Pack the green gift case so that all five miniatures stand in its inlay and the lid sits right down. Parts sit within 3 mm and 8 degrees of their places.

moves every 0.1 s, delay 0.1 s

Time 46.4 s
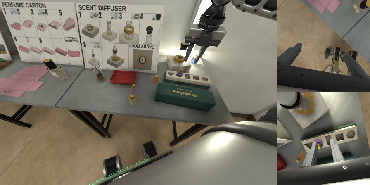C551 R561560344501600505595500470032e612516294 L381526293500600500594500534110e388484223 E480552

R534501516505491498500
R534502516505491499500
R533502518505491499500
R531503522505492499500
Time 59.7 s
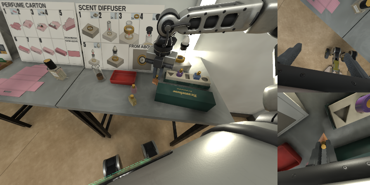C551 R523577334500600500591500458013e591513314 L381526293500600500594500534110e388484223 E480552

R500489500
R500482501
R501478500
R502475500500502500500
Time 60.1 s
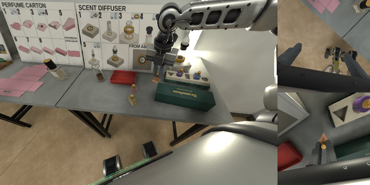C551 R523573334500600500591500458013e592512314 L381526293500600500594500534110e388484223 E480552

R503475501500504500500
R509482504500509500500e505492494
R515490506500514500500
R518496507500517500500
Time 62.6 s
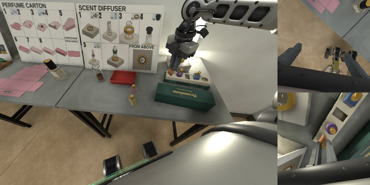C551 R542570342500600500551500414013e604515305 L381526293500600500594500534110e388484223 E480552

R500505500
R500505500
R501504500
hold
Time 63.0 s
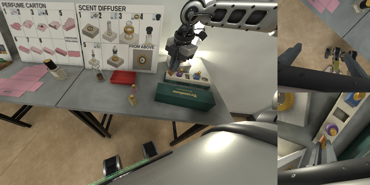C551 R542572342500600500551500414013e604516305 L381526293500600500594500534110e388484223 E480552

R501502500
hold
hold
R500502500500500500517
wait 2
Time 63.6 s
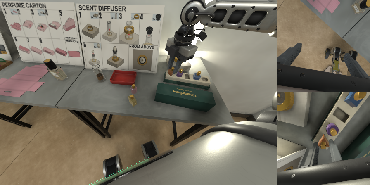C551 R542573342500600500551501414030e604516305 L381526293500600500594500534110e388484223 E480552

hold
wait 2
R500493500e499494499
R500484499
R495475496
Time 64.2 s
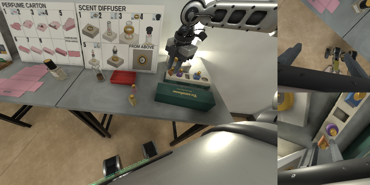C551 R542572342500600500551500414030e604515304 L381526293500600500594500534110e388484223 E480552

R488474491
R479482484500499499500
R472493479499499499503
R469500477499499500500
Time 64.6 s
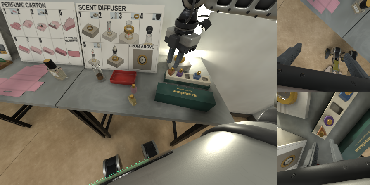C551 R537562338500600501551500414030e601511306 L381526293500600500594500534110e388484223 E480552

R468502475500498500500e481488511
R468501475500498500500e479487511
R467501475e476488512
R467502474499499501500e474489512
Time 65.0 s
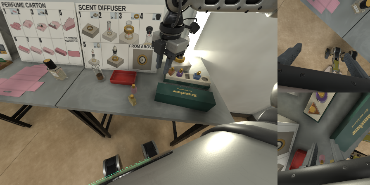C551 R523562328501600500553500415033e593506311 L381526293500600500594500534110e388484223 E480552

R468502473500498501500
R469503473500498500500
R469503474499498500500
R468502475
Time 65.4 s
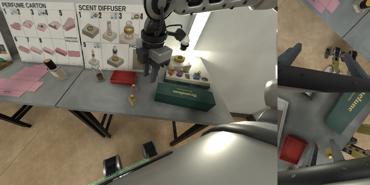C551 R511563318501600500555500416033e581501316 L381526293500600500594500534110e388484223 E480552

R469501477500499500500
R474506480500499500500e469492505
R481512485
R490515493500499501500
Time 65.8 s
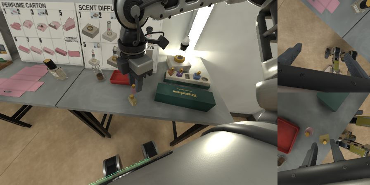C551 R497565307501600500557499418033e566498319 L381526293500600500594500534110e388484223 E480552

R497514498
R500508500
hold
hold
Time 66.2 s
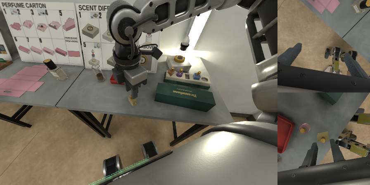C551 R494570305501600500557500418033e562499321 L381526293500600500594500534110e388484223 E480552

R500502501
R500505501
R501509501
R501511500
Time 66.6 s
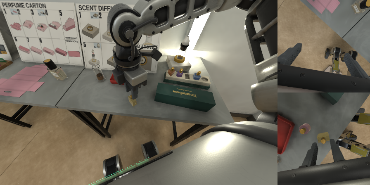C551 R494571305500600500557500418033e562500321 L381526293500600500594500534110e388484223 E480552

R501511500
R500510500
R500508500
R500505500
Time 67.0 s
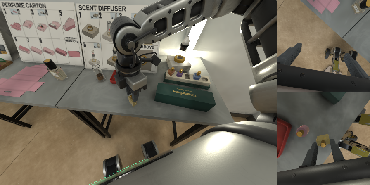C551 R494576305501600500557499418033e562502322 L381526293500600500594500534110e388484223 E480552

hold
hold
hold
R500500500500500500495
hold
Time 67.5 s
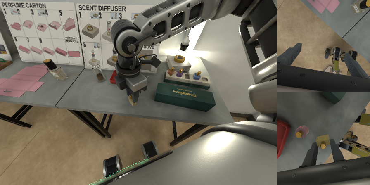C551 R494577305500600500557500418033e561503322 L381526293500600500594500534110e388484223 E480552

R500500500500500500495
hold
R500500500500500500495
hold
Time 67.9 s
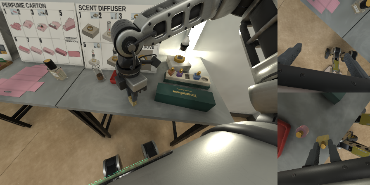C551 R494577305500600500557500418023e561503322 L381526293500600500594500534110e388484223 E480552

R500500500500500500495
hold
R500500500500500500496
hold
R500500500500500500496
hold
R500500500500500500504
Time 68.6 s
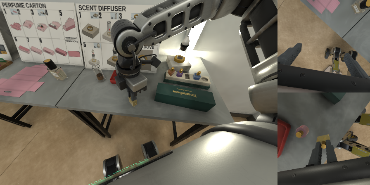C551 R494577305500600500557500418013e561503322 L381526293500600500594500534110e388484223 E480552

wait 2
R500493500
R500484500
R500476501
R501471501e508486493
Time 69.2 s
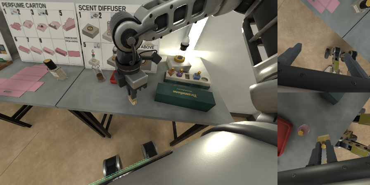C551 R494572305500600500557500418013e562501321 L381526293500600500594500534110e388484223 E480552

R502467501500501500500e508484491
R504466502500502500500e510486491
R512473507500505500500e518492492
R522482511500508500500e526497492
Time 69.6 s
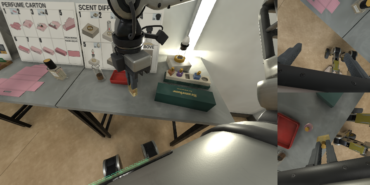C551 R496558306500600500555500417013e566495318 L381526293500600500594500534110e388484223 E480552

R528491514500510500500
R531497515500511500500
R532500515500512499500
R533500515500512499500
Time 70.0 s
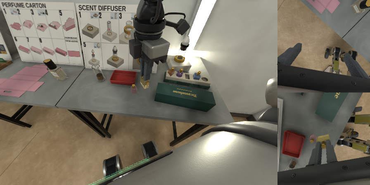C551 R508555312499600500542500409013e578496314 L381526293500600500594500534110e388484223 E480552

R532501516500512500500
R531501516500512500500
R531500514500512499500e526509486
R532499514500512499500e526509484
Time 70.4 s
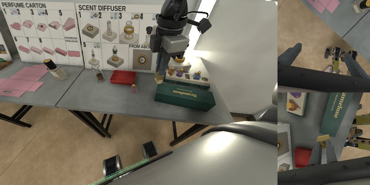C551 R522555318500600500525500403013e592502310 L381526293500600500594500534110e388484223 E480552

R532499515500512500500e525512484
R532499515500512500500
R532498515500511500500
R532498516500511499500
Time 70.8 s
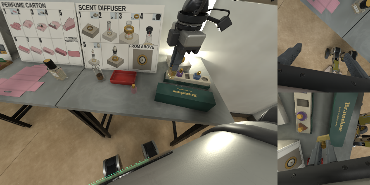C551 R535555324499600499507499400013e603507303 L381526293500600500594500534110e388484223 E480552

R532499516500512499500
R531500516500512499500
R531501516500512500500
R531502515500512500500
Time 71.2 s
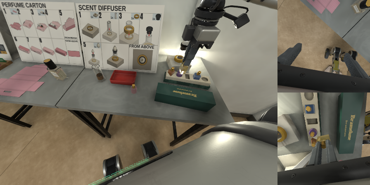C551 R549555331500600499490499400013e610513297 L381526293500600500594500534110e388484223 E480552

R529508514500511500500
R524514512500509499500
R515520508500505499500
R506521503
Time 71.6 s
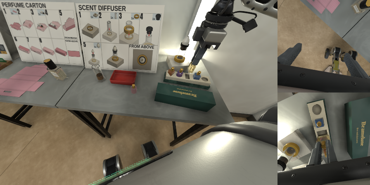C551 R561559337500600499475499403013e614519292 L381526293500600500594500534110e388484223 E480552

R501518500
R500514499
R500508500
hold
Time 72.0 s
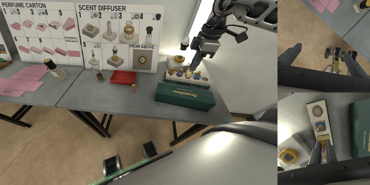C551 R561566337500600499475499403013e615521291 L381526293500600500594500534110e388484223 E480552

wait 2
R499500500
R498500499
R499502499
R500504500
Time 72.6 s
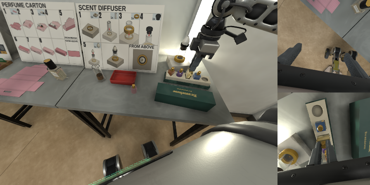C551 R561567337500600499475499403013e615521291 L381526293500600500594500534110e388484223 E480552

R500505500
R500505500
R500505500
R500505500
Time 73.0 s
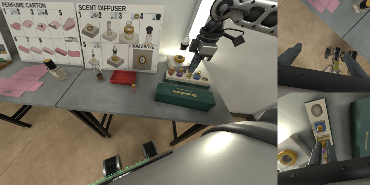C551 R561568337500600499475499403013e615522291 L381526293500600500594500534110e388484223 E480552

R499505500
R499504500
R500503501
R500502500
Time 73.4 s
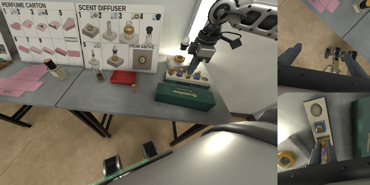C551 R561570337500600499475499403013e615522291 L381526293500600500594500534110e388484223 E480552

R500501500
hold
hold
R500500500500500500520
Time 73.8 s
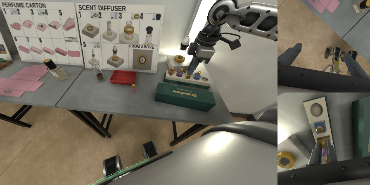C551 R561571337500600499475499403013e615522291 L381526293500600500594500534110e388484223 E480552

hold
hold
hold
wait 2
R500493500
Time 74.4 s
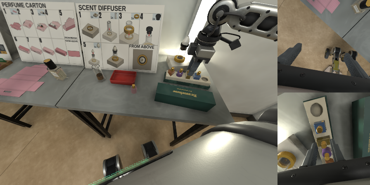C551 R561571337500600499475499403033e615522291 L381526293500600500594500534110e388484223 E480552

R499485500
R493477499e496488504
R485475497
R475483494
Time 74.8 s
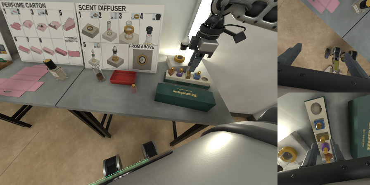C551 R559564337500600499475499403033e615520292 L381526293500600500594500534110e388484223 E480552

R466495491500500500500
R461501489
R460502489
R461502489
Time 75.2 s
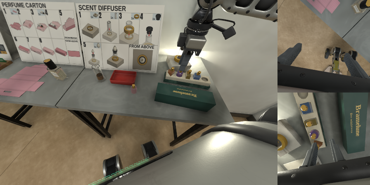C551 R544561333500600499475500403033e609514298 L381526293500600500594500534110e388484223 E480552

R462502489e476483518
R462501489e474482517
R461501490
R461501491501500501500
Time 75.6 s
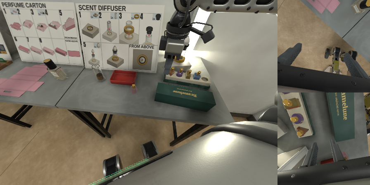C551 R528562328500600499475500403033e598506307 L381526293500600500594500534110e388484223 E480552

R461501491
R461501490
R460502489e463488513
R461502489
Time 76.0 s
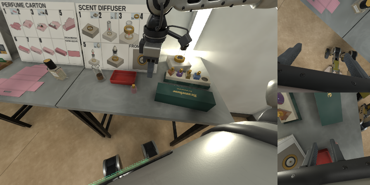C551 R511563324500600500475500403033e584501314 L381526293500600500594500534110e388484223 E480552

R463504489
R470510492
R480516495
R491517498
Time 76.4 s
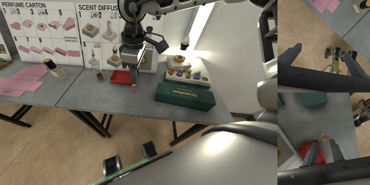C551 R496566320500600500475500403033e569498319 L381526293500600500594500534110e388484223 E480552

R498514500
R500508500
hold
hold
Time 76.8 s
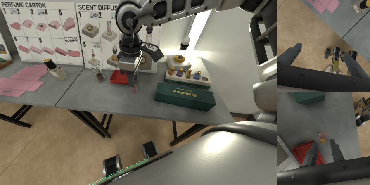C551 R495571320500600500475500403033e566501320 L381526293500600500594500534110e388484223 E480552

hold
R500503501
R500506500
R500510500
R500512501
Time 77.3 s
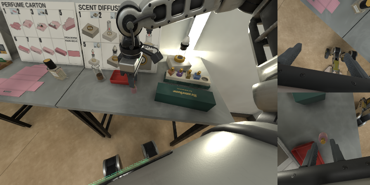C551 R495572320500600500475500403033e566501321 L381526293500600500594500534110e388484223 E480552

R500513501
R500511501500500499500
R500508500
R500506501
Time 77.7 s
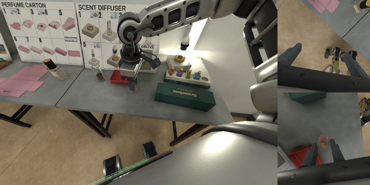C551 R495577321500600500475500403033e565504322 L381526293500600500594500534110e388484223 E480552

hold
R500501500
hold
hold
R500500500500500500495
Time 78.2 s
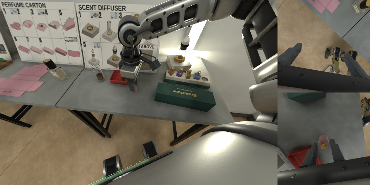C551 R495579321500600500475500403033e564504322 L381526293500600500594500534110e388484223 E480552

hold
R500500500500500500495
hold
R500500500500500500495
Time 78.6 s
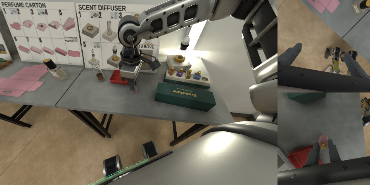C551 R495579321500600500475500403023e564504322 L381526293500600500594500534110e388484223 E480552

hold
R500500500500500500495
hold
R500500500500500500496
